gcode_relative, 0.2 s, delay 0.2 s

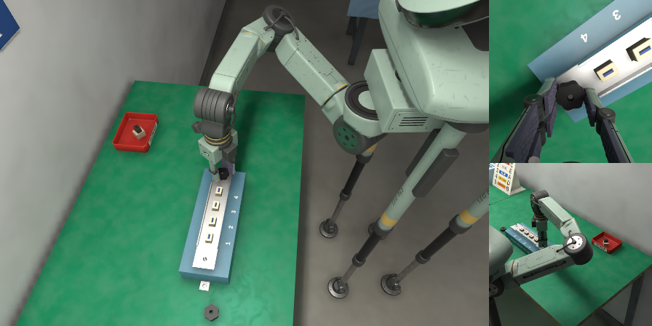R 598 81 98, 0 0 -100, 68 73 0, 33. Base. Camera 528 599 857, 1 -58 -81, -100 1 -2

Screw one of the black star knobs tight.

G91 G1 X0.3 Y-0.2 Z0.0 A0.1 B-0.2 C-9.9 S0.1
